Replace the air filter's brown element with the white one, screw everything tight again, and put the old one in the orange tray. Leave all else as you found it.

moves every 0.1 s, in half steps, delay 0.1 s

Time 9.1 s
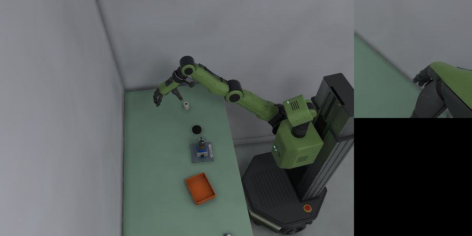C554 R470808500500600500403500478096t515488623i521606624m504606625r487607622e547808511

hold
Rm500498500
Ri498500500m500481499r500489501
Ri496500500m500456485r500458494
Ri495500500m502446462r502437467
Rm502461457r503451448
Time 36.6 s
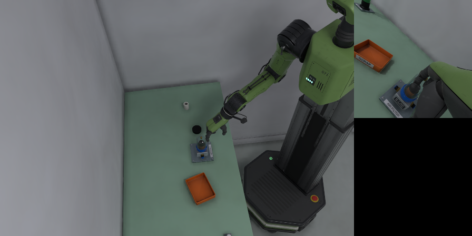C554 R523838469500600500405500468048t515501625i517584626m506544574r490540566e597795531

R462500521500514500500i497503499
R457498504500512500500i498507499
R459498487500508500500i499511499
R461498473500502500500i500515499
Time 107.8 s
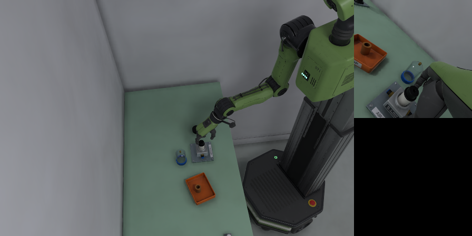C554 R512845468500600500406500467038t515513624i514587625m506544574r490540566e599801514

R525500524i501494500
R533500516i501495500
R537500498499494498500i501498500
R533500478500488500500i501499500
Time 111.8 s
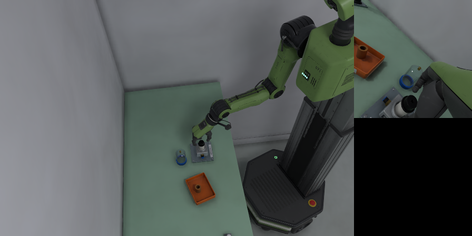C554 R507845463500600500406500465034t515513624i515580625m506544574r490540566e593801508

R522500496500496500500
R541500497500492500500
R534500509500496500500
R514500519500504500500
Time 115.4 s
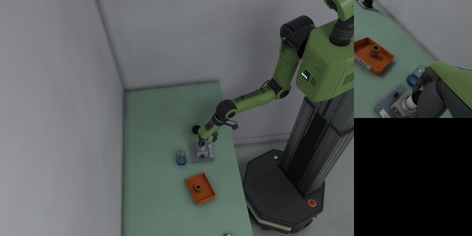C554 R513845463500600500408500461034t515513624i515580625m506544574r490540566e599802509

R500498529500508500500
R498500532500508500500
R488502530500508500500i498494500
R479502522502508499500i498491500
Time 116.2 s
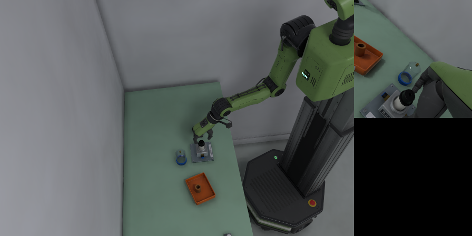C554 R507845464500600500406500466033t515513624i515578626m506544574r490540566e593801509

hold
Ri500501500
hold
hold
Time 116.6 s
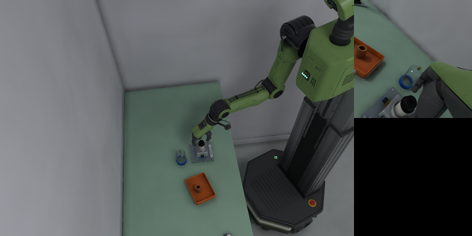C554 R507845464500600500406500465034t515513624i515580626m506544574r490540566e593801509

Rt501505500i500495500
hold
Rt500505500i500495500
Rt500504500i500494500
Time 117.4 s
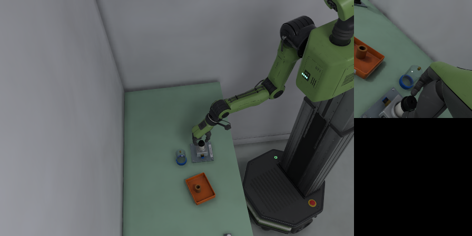C554 R507845463500600500406500465020t515522625i515569626m506544574r490540566e593801509

Rt500505500i500494500
Rt500505500i501494500
Rt500505500i500498500
Rt500505500i500499499
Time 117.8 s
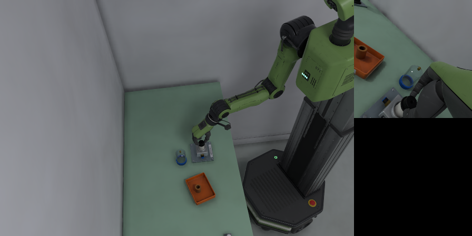C554 R506845463500600500406500465012t515527625i515564626m506544574r490540566e593801508

Rt500503499i501493498
Rt500507498i501488497m500500498r500500498
R500500500t500510497i502484496m500500497r500500497
Rt500511497m500500497
Rm500500497r500500497
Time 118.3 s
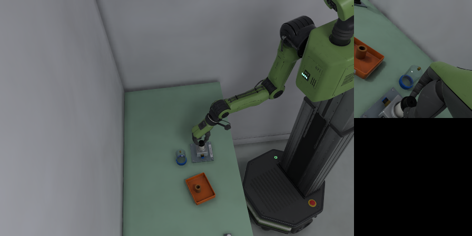C554 R506845463500600500406500466010t515528624i515562626m506544572r490540564e593801509

Rm500500497r500500497
Rm500500497r500500497
Rm500500497r500500497
hold
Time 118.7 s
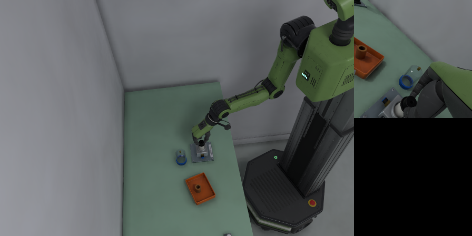C554 R506845463500600500406500466010t516528624i515563626m507544569r490540560e593801509

Rm500500497r500501497
hold
Rm500500497
Rm500500497r499501499
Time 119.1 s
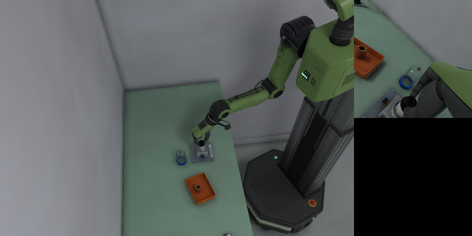C554 R506845463500600500406500466010t516528624i515563626m507544565r490541557e593801509

hold
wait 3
Rt500506498i501494498m500500501r500500501
Rt500496500i500504500m500500502r500499502
Rt498495500i501505500m500500503r500499503
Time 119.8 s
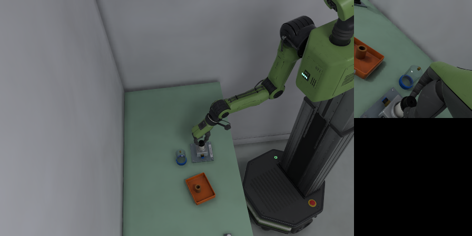C554 R506845463500600500406500466011t516528624i515564626m507544564r489542557e593801509

Rt493497500i506502500m500500503
Rt488502500i512498500r500500502
Rt486506500i513494500m500500502
Rt491508500i509493500r500500502
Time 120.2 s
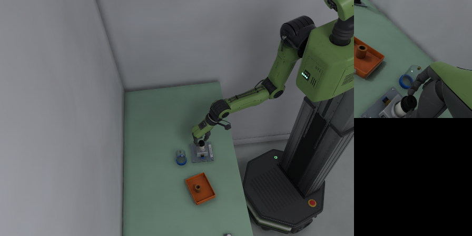C554 R507845464500600500406500466012t503527624i527564626m507544567r489541560e593801509

Rt499509500i502491499m500500502
Rt507511499i496489497
Rt510512498i493487496
Rt510507499i494491497
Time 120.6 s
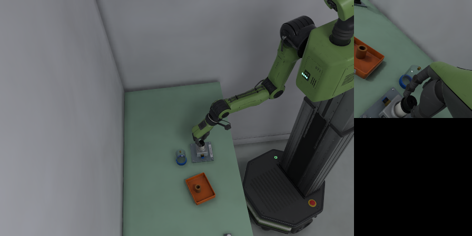C554 R507845463500600500406500466000t503535624i529557626m507544569r489541561e593801509

Ri494491497r500500501
Rt511507499i494491497
Rt512507498i494491496m500500501
Rt513508498i494491496
Rt514508498i494491496
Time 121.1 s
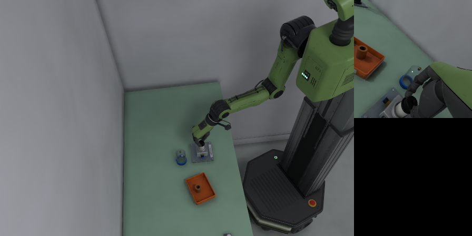C554 R507845463500600500406500465003t503533624i525559626m507544569r489541562e593801508

Rt515509498i494490496
Ri495489496
Rt515511497
Rt511497501i496502500
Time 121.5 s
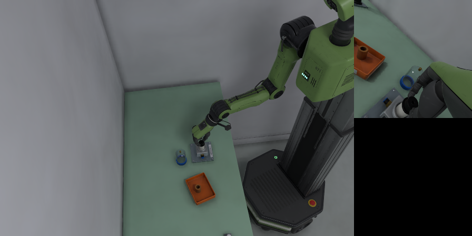C554 R507845462500600500406500465008t504530623i518561626m507544570r489541562e593801508

Rt511495501i497506500
Rt510495501i499505500
Rt499497500i504503500
Rt491501500i510499500
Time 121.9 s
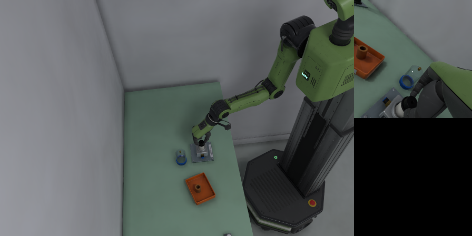C554 R507845463500600500406500465015t515525625i516566626m507544570r489541562e593801508

Rt486505500i513495500
Rt487507500i511493500
Rt495508499i504492499
Rt504511499i497490498
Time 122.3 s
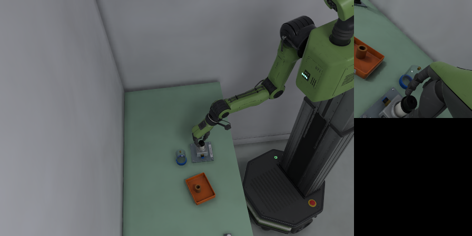C554 R507845464500600500406500466008t499529625i530561626m507544570r489541562e593801509

Rt510513499i494488497
Rt511508500i494490497
hold
Rt510507499i494491497
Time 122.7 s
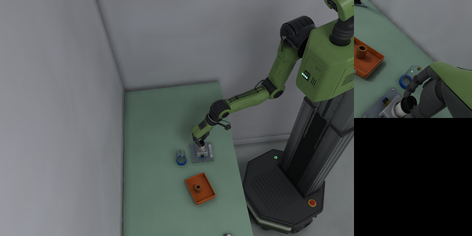C554 R507845463500600500406500465002t503534625i527558626m507544570r489541562e593801509

Rt511508498i494490496
Rt512508498i494490496
Rt513508497i494490496
Rt514509497i494490496
Rt515510497i494489496
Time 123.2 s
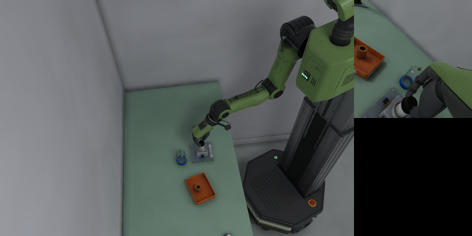C554 R507845463500600500406500465005t503532624i522560626m507544570r489541562e593801508

Rt515510498i496489496
Rt512510498
Rt512505499i499494498
Rt512497501i499502500
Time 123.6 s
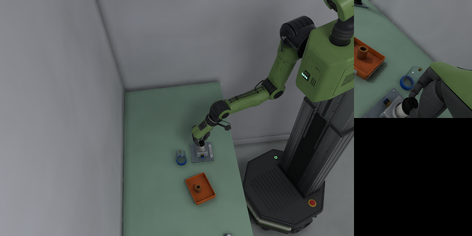C554 R506845463500600500406500465007t505531623i516562626m507544570r489541562e593801508

Rt510493501i499506500
hold
hold
Rt501499500
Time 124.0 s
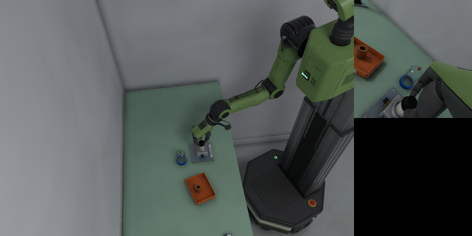C554 R507845463500600500406500465016t515524624i515567626m507544570r489541562e593801509

hold
hold
Rt500501500i500501499m500499503r500499502
Rm499499504r501499504
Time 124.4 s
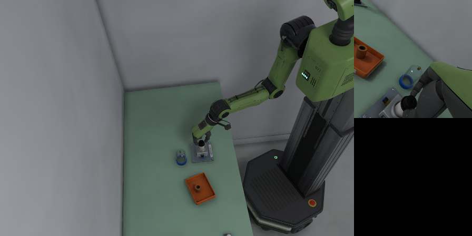C554 R507845463500600500406500466017t515524624i515568626m507544570r489541563e593801509

hold
Rt500492500i500510500m500500502
Rt500483500i500518500
Rt500479500i500521500
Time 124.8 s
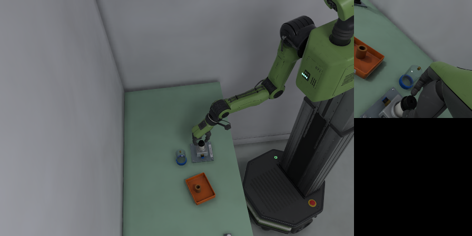C554 R507845464500600500406500466029t515517624i515578626m506543574r490540566e593801509

hold
hold
hold
hold
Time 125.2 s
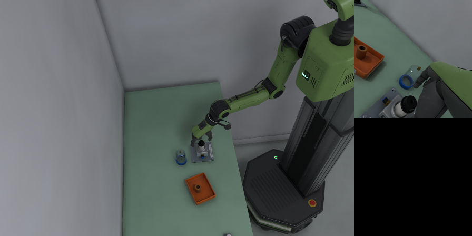C554 R507845463500600500406500465051t516502624i515592625m507543574r490540566e593801509

R500498500
R498482499
R493458498500502500500
R467454486
R434468471
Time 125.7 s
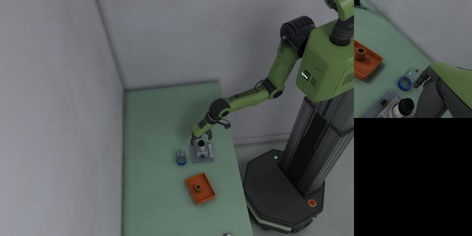C554 R505839463500600500406500466051t516502624i515592625m507543574r490540566e590801507

R410486461
R403496458
R418504465
R437508474
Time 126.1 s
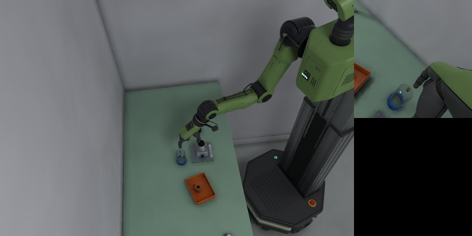C554 R485837454500600500406500467051t516502624i515592625m507543574r490540566e572796498

R463508485
R484504494
hold
hold
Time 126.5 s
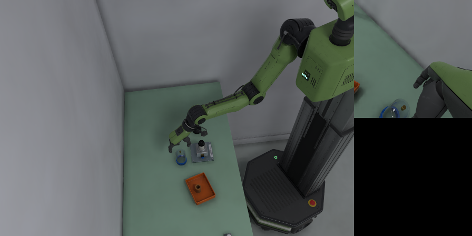C554 R480838452500600500406500466051t516502624i515592625m507543574r490540566e568794495

R501518502
R501538502
R502550501
R502548499
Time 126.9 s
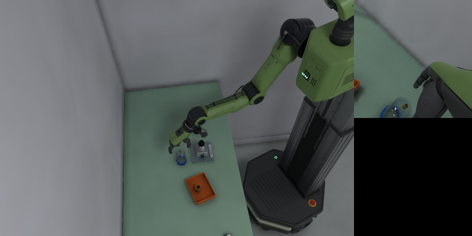C554 R480843452500600500406500466051t516502624i515592625m507543574r490540566e568794495

R500538500
R500528500
R500514500
hold
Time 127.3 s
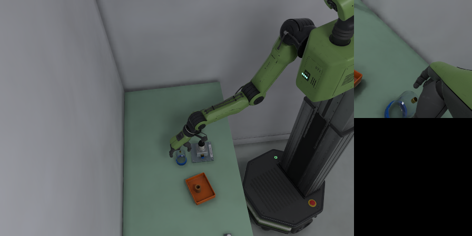C554 R480851452500600500406500466051t516502624i515592625m507543574r490540566e568794495

hold
Rt500505500i500496500
Rt500506500i500495500
Rt500506500i500495500
Rt500505500i500495500
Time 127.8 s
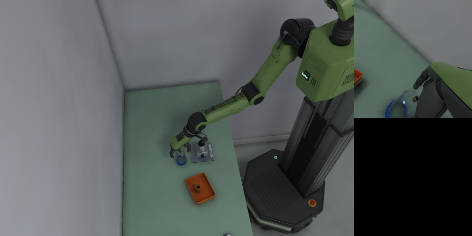C554 R480851452500600500406500466043t516507624i515587625m507543574r490540566e568794495

Rt500505500i500495500
Rt500505500i500495500
Rt500504500i500495500
Rt500503500i500495500
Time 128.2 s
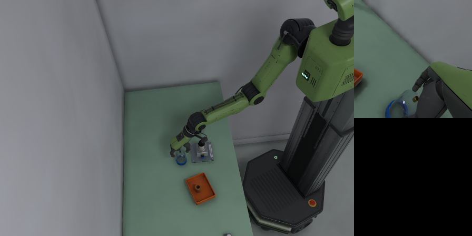C554 R480851452500600500406500466034t515513624i515581625m507543574r490540566e568794495

Rt500503500i500495500
Rt500503500i500495500
Rt500504500i500495500
Rt500501500i500498500
Rt500506499i500494499m500500499r500500499
Rt500511499i501489498m500500497r500500497
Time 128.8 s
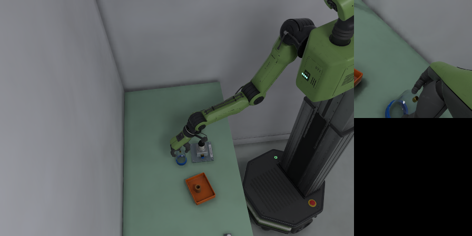C554 R480851452500600500406500466029t515515624i515576626m507543574r490540566e568794495

R500496500t500513499i501488498
R500474500t501514498i502487498m500500497r500500497
R500448500t501514498i501486498m500500497r500500497
R500420500m500500497r500500497
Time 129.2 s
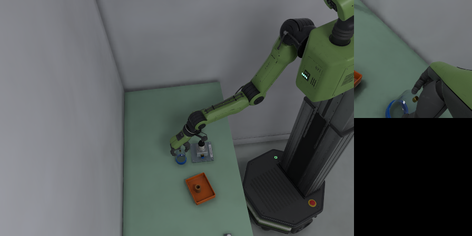C554 R480846452500600500406500466027t515517624i515575625m507543570r490540562e568794495

R502402499500502500500m500500497r500500497
R514396504
R530404510500502500500i502486497m500500497r500501497
R556430524
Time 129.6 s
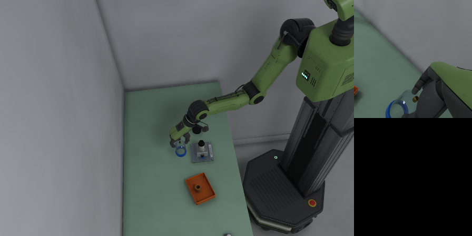C554 R483825454499600500405499468027t515517624i514575626m507543567r490541558e569795497

R580460534m500500497
R592486539m500501498r499501499
R589500535
R570516528
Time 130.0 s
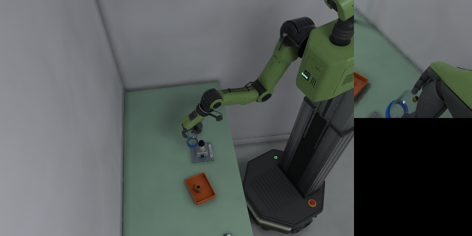C554 R500820461499600500405499468028t515517624i515575625m507544564r490542556e582799504

R547524518
R523520508
R507508502501500498500
hold
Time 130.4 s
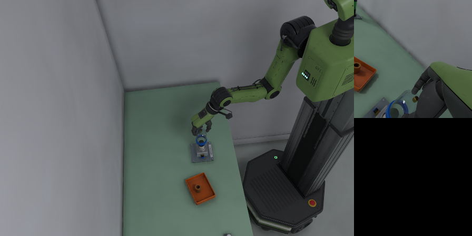C554 R507823464500600500405500468028t515517624i515575625m507544564r489542556e588801508

R499500498
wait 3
R499500498
hold
hold
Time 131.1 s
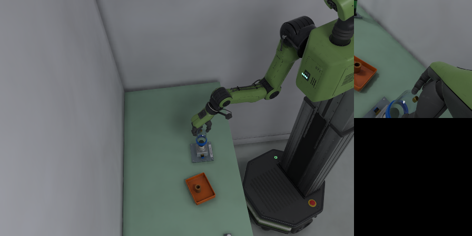C554 R507823463500600500405500468028t515517624i515575625m507544564r489542556e588801507

hold
R500526500500498500500
R499550498
R502560499
R502552499
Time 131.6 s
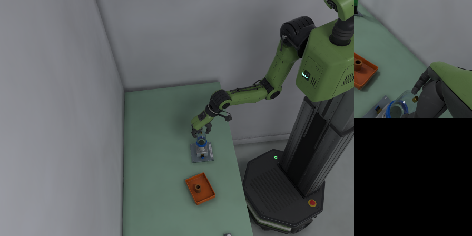C554 R506830463501600500406501467028t515517624i515575625m507544564r489542556e590801508

R502536499500498500500
R500520500
R500514500
R500512500
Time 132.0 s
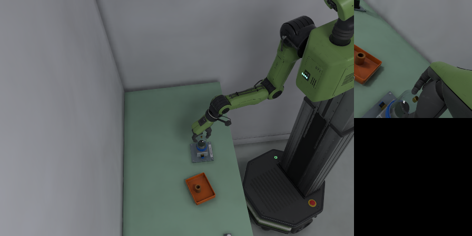C554 R507837463501600500406501466028t515517624i515575625m507544564r489542556e592801508

hold
hold
hold
Rt501510499i501490499m500501499r500501500
Rt500503500i500496500m500500499r500501500
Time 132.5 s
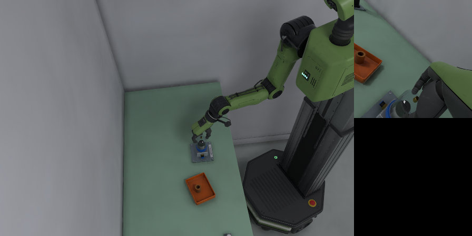C554 R507838463500600500406500466029t514516624i514576626m507545563r489543556e592801508

Rt500499500i500501500m500499500r500499500
Rt500498500i500502500m500499501r500499500
R500502500t500497500i500503500
Rt500496500i500503500
Rt501489500i501511500m500500505r500499504
Rt501488500i501513500m500500506r501498506
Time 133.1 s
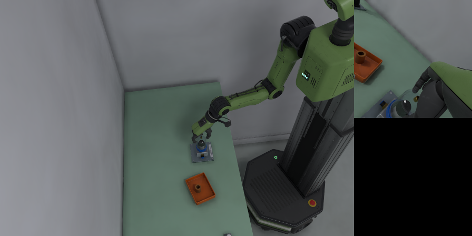C554 R507838463501600500406501466035t514512624i514580626m507544564r489542556e592801508

Rm500499507r501498506
Rm500500506r500500505
R504498499r500500504
R527496492501494502500
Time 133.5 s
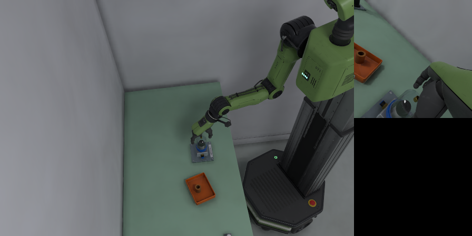C554 R507838463501600500406501466051t515501624i515592626m507543573r490540564e592801508

R547494489501490502500
R535496505500496500500
R509498525500506500500
R498500536500512500500
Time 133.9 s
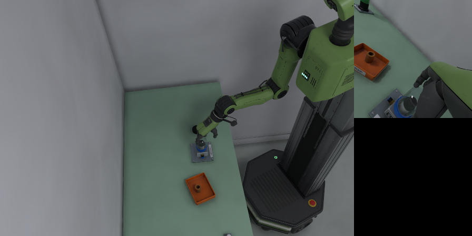C554 R513837464500600500407500464054t515501624i517597625m507544574r490540566e598802510

R499502540500512500500i498493501
R513500538500510500500i498490501
R528500534i498488501
R541500520i500486502
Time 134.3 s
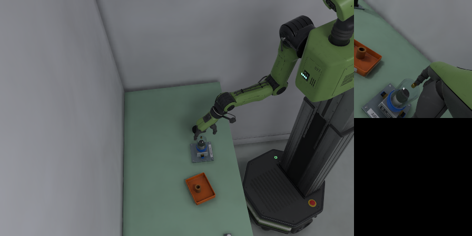C554 R513838470500600500405499470056t515501624i513601624m507544574r490540566e600801517

R545500506500496500500i503484502
R542500486500490500500i505484503
R535502468502486499500i504489501
R519502457502486499500i504497501
